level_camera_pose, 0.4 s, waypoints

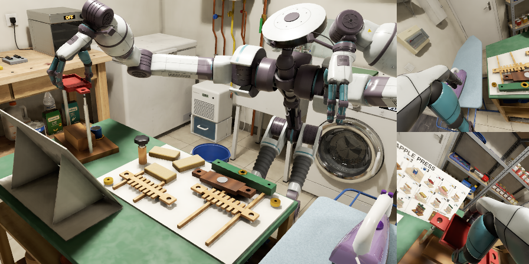R -431 404 1208, -5 100 6, -77 0 -63, 80, tips 21 9 153, 30 109 155, 6 109 155. L 411 398 996, 0 100 0, 18 0 98, 119, tips 21 14 152, 30 -130 154, 6 -130 154. Camera 684, 1 44 90, 100 -3 0
R392601552495600506423500437080t500500500i500500500m500500500 L603600499500600500518500598119t500500500i500500500m500500500

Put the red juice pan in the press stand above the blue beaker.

R392607552495600506423500437065t502532496i500478499m500487498 L603599499
